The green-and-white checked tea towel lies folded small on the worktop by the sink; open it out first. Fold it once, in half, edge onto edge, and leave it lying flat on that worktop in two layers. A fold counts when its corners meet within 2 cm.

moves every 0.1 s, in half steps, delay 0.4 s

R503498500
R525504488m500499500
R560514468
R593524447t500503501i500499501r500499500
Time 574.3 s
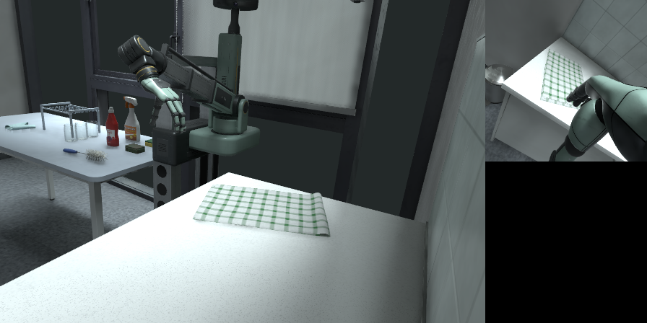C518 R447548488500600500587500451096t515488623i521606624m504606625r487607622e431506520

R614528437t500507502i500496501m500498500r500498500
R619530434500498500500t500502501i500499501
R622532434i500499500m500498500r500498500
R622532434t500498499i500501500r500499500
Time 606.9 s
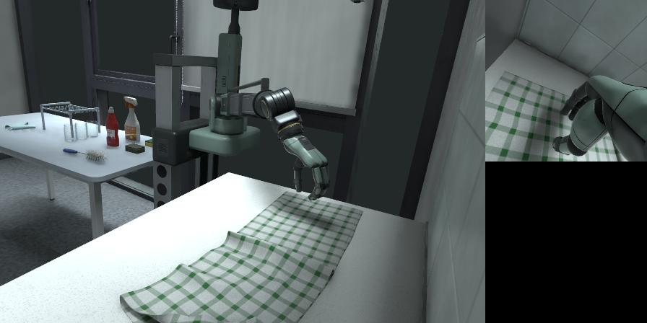C518 R550575440501600499573499432043t515518624i521576625m504576625r488576622e523529482

Rt500489500i500510500m500510500r500510500
Rt500490500i500509500m500509500r500509500
Rm500506500r500506500
hold
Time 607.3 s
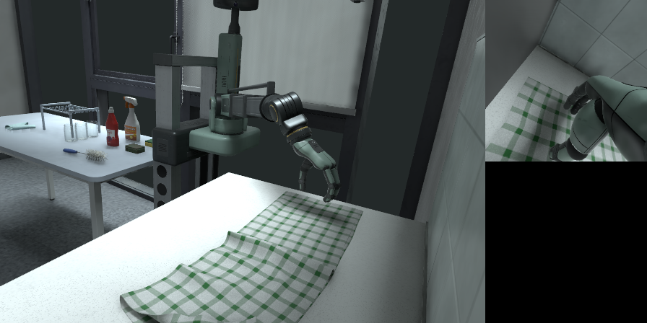C518 R554576445501600499577499436071t515505625i521590626m504590626r488590622e525530484

R501514501500498500500
R504536504500496500500
R507554507
R507558507500496500500
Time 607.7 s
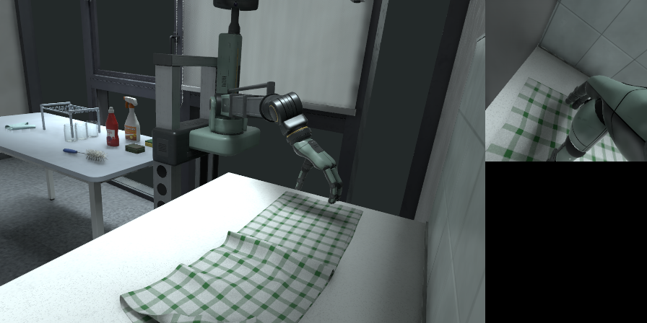C518 R554577445501600499577499436093t515493624i521601626m504600626r488601622e525530484

R507552507500496500500
R506542505500496500500
R507532510
R511518518
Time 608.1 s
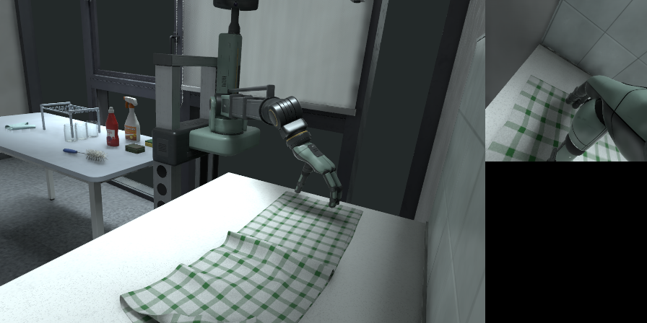C518 R555582445501600499578499437093t515493625i521601626m504601626r488601622e525535484

R514506526
R518504533t501500500
R521504539t502500500
R523504540
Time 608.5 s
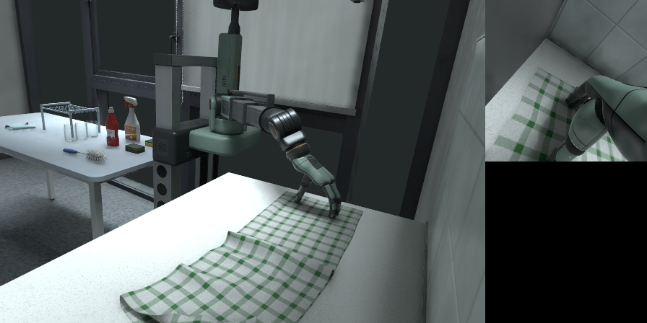C518 R556588446501600499579499439094t514493624i521601626m504601625r488601622e526540485

R521504539
R518504536t503501500m501499500
R515504528
R511504518
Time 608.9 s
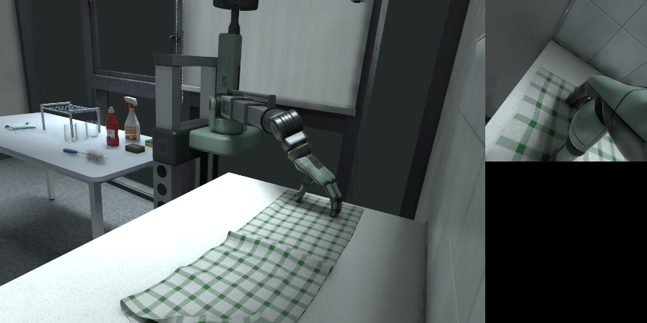C518 R558588451501600499579499439095t514492624i521601626m503602625r488601622e528540490

hold
Rt502501501
hold
Rm502499501
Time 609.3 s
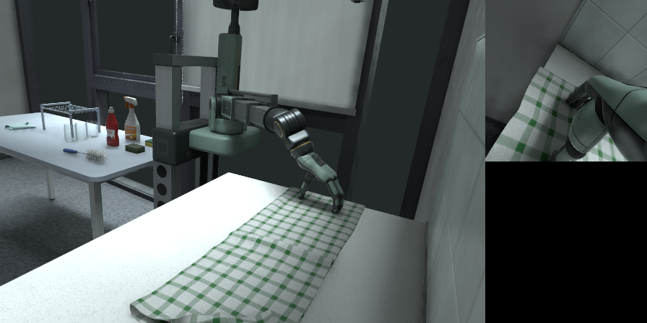C518 R561588456501600499579499439094t515492624i521601626m504601625r488601622e530540495

hold
R500498503t501501500m501499500
R500470511500502500500t500504501i500498501m500498500r500496500
R502442518500506500500t500512502i500493501m500496500r500494500
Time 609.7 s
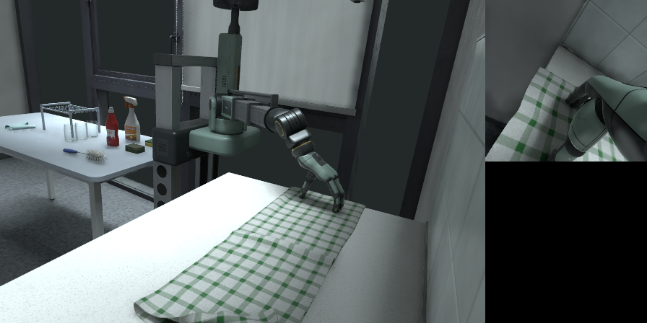C518 R561588457501600499579499439094t515492624i521601626m504601625r488601622e530540495

R509438517500520500500t500526502i499485502m500492500
R516458512500534500500t500528501i499485501m500491500r500497500
R521480506500544500500t500489498i500507498m499500500r500500499
R526494502500548500500t500482498i501509498m499501500r500499500
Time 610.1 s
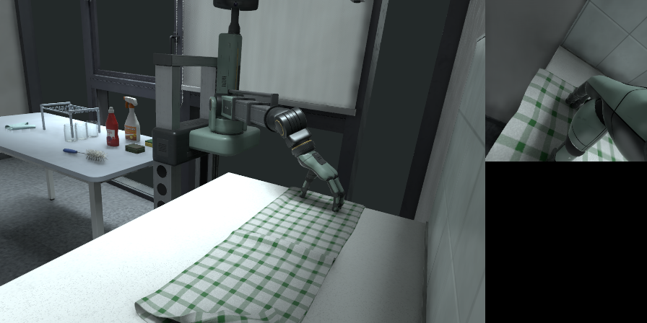C518 R561585458501600499579499438087t515497626i521598626m505599625r488598622e530537497

R527498500500550500500t500485497i501504498m499500500r500498500
R525498499499550499500t500502500i500497500m500496500r500495500
R527498498497550500500t500497499i500501500m500499500r500499500
R525498496497550500500t500499500i500499500m500497500r500497500
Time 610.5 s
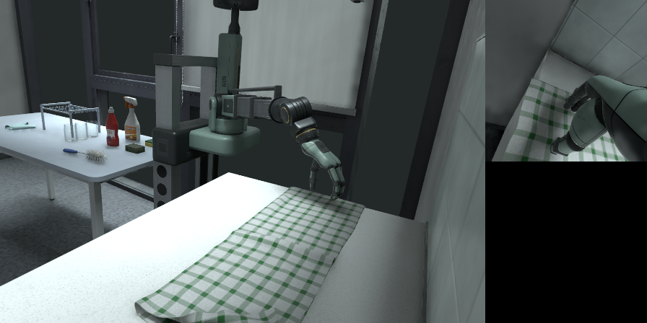C518 R564580460501600499565499424077t515503626i521595626m504595625r488595621e535533502

R527498498499552501500t500501499i500497500m500495500r500496500
R525500496499552501500t500505500i500495500r500495500
R527500498500552500500i500496500m500495500r500495500
R527500495500550500500t500504500i500496500m500495500r500495500
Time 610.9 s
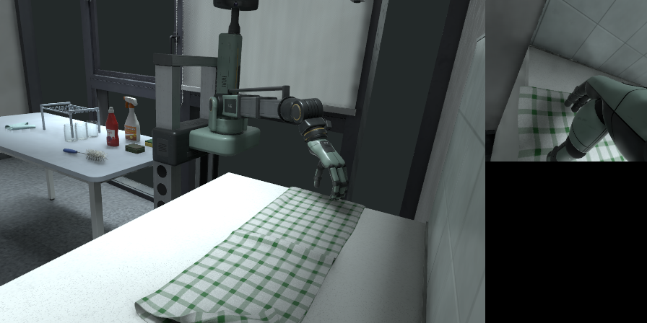C518 R567580459501600499543498410078t515500625i521594626m504592625r488592622e543533506

R527498495500550500500t500504500i500496500m500495500r500495500
R525498493499550501500t500505500i500496500m500495500r500495500
R527498495499550501500i500496500m500496500r500496500
R527500495499552501500t500505500i500496500m500496500r500496500
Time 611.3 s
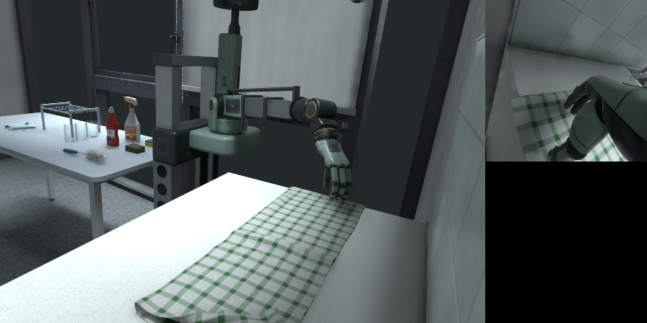C518 R572580459500600499513499401065t515506625i521587626m504584625r488584621e552533508

R527500495499552501500i500496500m500496500r500496500
R527500495499552501500t500505500i500495500m500496500r500496500
R527498495499550501500i500495500m500496500r500496500
R527498495499550501500t500505500i500495500m500496500r500496500
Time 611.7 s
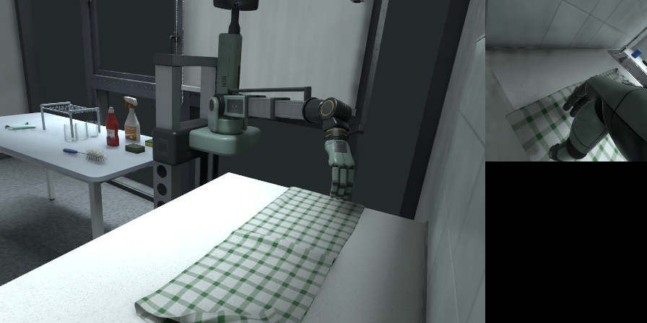C518 R575580458500600498490498401056t515510625i521583626m504579625r488580621e562533508

R527498495500550500500t500505500i500494500m500496500r500496500
R528498493500550500500t500506500i500494500m500496500r500495500
R527498492500550500500i500494500m500496500r500496500
R528498493499550501500t500505500i500494500m500495500r500496500
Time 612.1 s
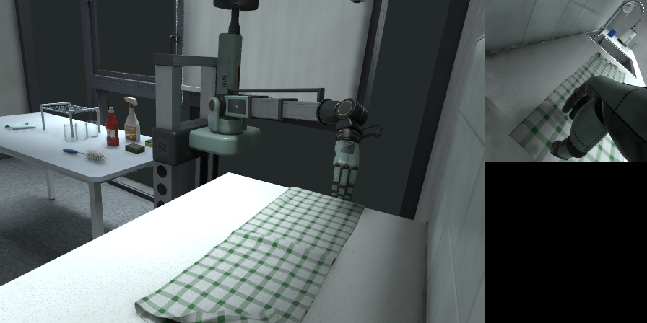C518 R579580457499600498463498407045t515515625i521577626m504574625r488575622e573533506

R527500495499552501500t500505500i500495500m500496500r500496500
R527500495499552501500t500505500i500495500m500496500r500496500
R525498493501552501500t499506500i500496500m500496500r500496500
R528498493501550501500t499506500i500496500m500495500r500496500
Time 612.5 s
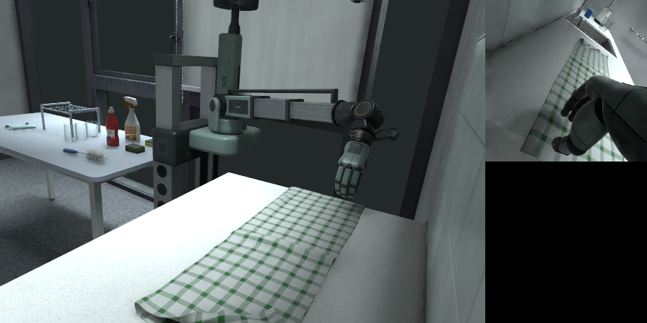C518 R583580456499600498440498420033t515521625i521569626m504569625r488569622e583533502

R528498493501550501500t500506500i500496500m500496500r500496500
R527498492500548500500t500504499i500496499m500499500
R520498494500536500500t501514496i500491497m500496498
Rt500503499i500498499m500499499
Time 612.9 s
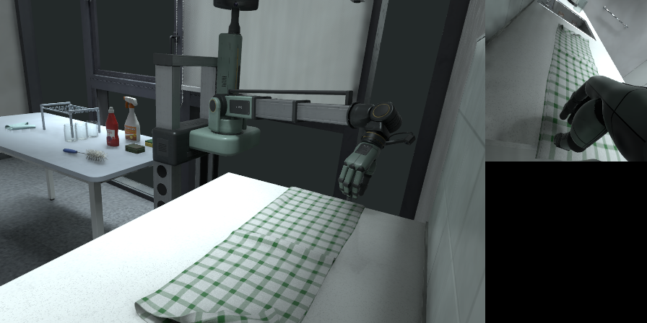C518 R587580455498600498419497442019t515529625i521563626m504562625r488563622e593533496

Rt500498501i500503501m500500501
Rm500501501
Ri500502501
hold
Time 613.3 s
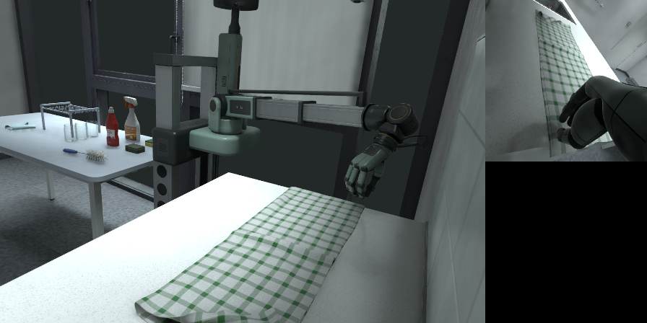C518 R590580454498600499409497458004t516539623i521556624m504559624r488561622e600533490

hold
hold
R500500500
R497502500
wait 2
R500498500
hold
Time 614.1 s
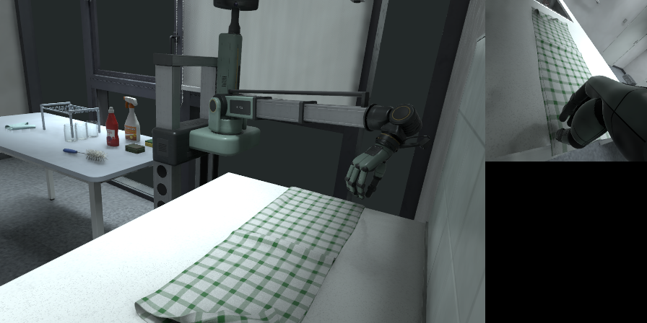C518 R590580454498600499409497459013t515533624i521560626m504560625r488561622e601533490

hold
R500520500500504500500
R497540500500508500500
R497552500
R499548499t500499500i500501500m500501500r500501500
R499532499t500497500i500503500m500503500r500502500
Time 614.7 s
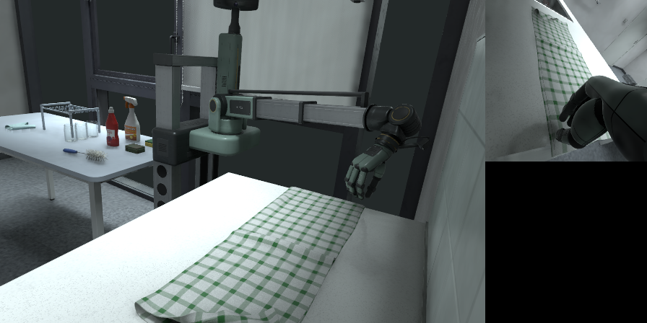C518 R590581454498600499409497459013t515533624i521560626m504560625r488561622e600533490

R496516499t500499500i500501500m500501500r500501500
R494506497t500496500i500505500m500504500r500504500
R493506496t500498500i500504500m500503500r500501500
R493506496t500494500i500508501m500507501r500504500
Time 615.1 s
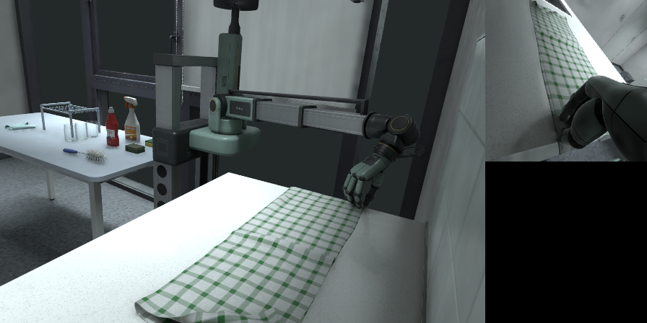C518 R590588454498600499408497462014t515532624i521561625m504561625r488562622e600540489

R491506497t500496500m501504501r500501500
R491506497t500493500i500509501m501507501r500504500
R491506497t501495501m500505501r500502500
R491506495t501492500i501511500m500508500r500505500
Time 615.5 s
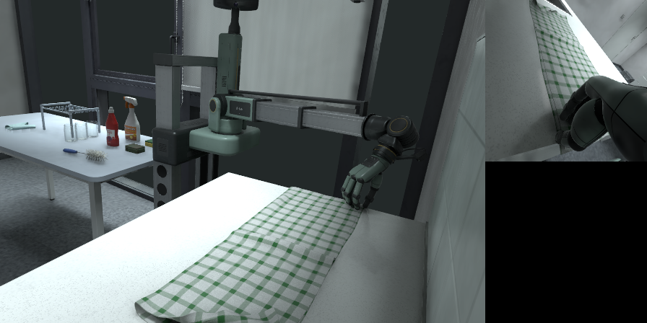C518 R589588454498600499408497462020t515529624i521563625m504565625r488565622e600540488

R491506495r500503500
R491506495t500491500i501510500m500508500r500505500
R493504496t501492500i500507500m500507500r500504500
R494504497t501489500i500509500m500509500r500506500
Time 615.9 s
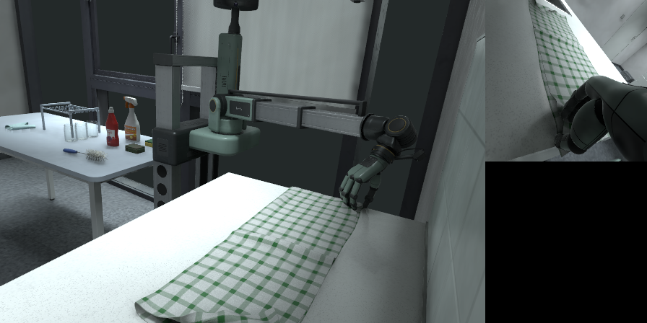C518 R588588453498600499408497462031t515524624i521571625m504570625r488569622e599540488

R494504497t501490500m500507500r500505500
R494504497t501488500i500508500m500508500r500506500
R494504497t501489500m499507500r500505500
R494504497t501489500i499505500m499507500r500505500
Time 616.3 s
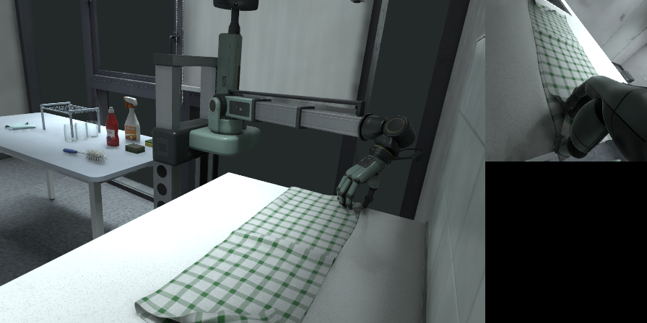C518 R586588453498600499408498462051t515516623i521582625m504580625r488576622e597540488

R494504497t501489500i500501500m499507500r500506500
R494504497i500498500m500505500
R494504497t501496500m500504500r500501500
R493502496t499503501i500500501m501499501r500503500
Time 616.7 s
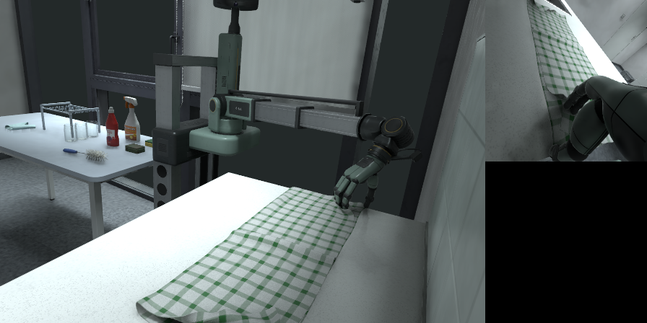C518 R585588452498600499408498462066t515507623i521588625m504588625r488582622e596540487

R493502496t499507501i500496501r500501500
Rt500514501i500492500m500496501r500497500
R497500497t501521500i500489499m500495500
R497492497500500500500t502524499i500488499m500494500r500496500
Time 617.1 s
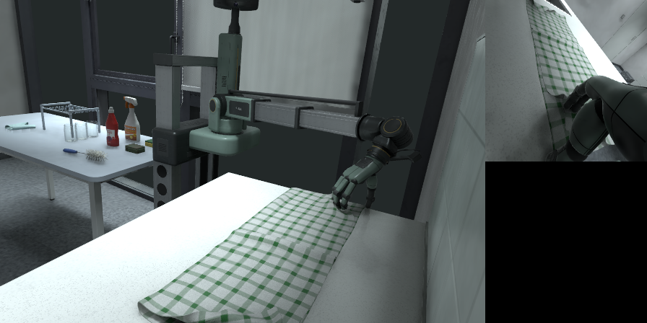C518 R584589452497600499408497462074t516500624i521587625m504590624r488586622e595540487

R497478497t503519500i500493500r500497500
R493462502t504515499r500495500
R495450506t502506499i500496500m500494500r500493500
R497458509t500491500i500507500m500499500r500502500
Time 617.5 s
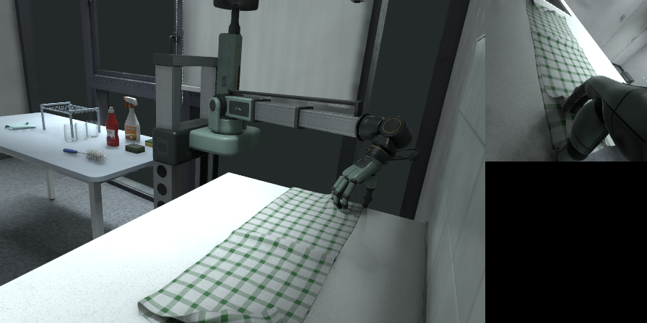C518 R584588452497600499408497461061t512506624i521577625m504585625r488583622e595540487

Rt500487500i500512500m500504500r500508500
Rt500486500i500514500m500508500r500511500
R499496501
hold
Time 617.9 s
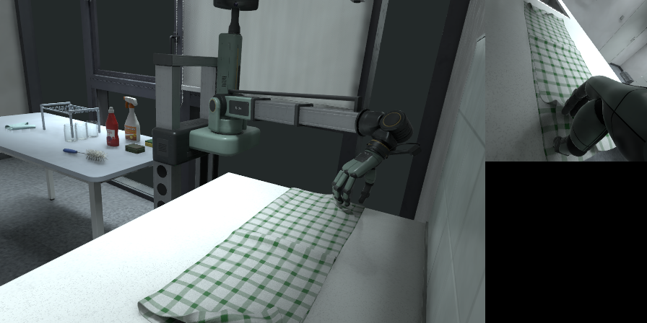C518 R583582452497600499408497462042t515520624i521574625m504580625r488578622e594535487

hold
R486508503500508500500t500501500i500499500m500499500r500499500
R473518505500514500500
R470530505501514499500
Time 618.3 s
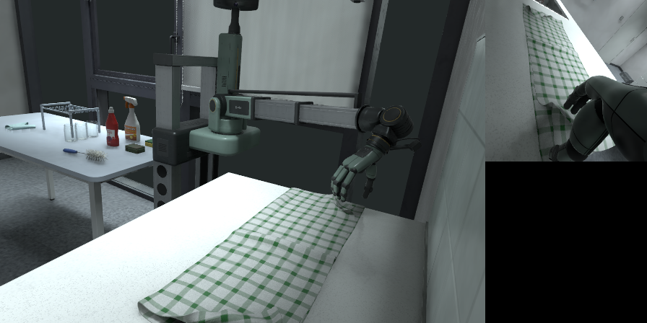C518 R583581453497600499408497462067t515506624i521588625m504588625r488589622e594534488

R477534504r500499500
R490534502
R499528501500502500500
R501518501
R501510501
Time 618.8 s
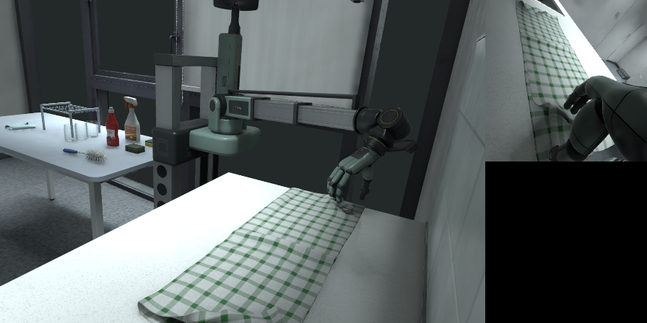C518 R579584453498600499406497467065t515507624i521587625m504587625r488588622e591537487

hold
Rt500504500i500497500m500498500r500499500
Rt500505500i500494500m500495500r500495500
Rt500509500i500496500m500498500r500494500
